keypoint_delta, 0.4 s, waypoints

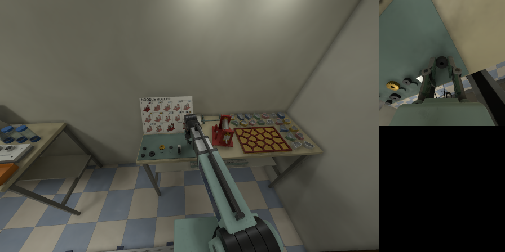R 6 752 604, 0 100 0, 90 0 -44, 25. Base. Camera 791, 0 69 72, 100 0 0

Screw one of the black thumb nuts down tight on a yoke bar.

R601376509509501497492501505
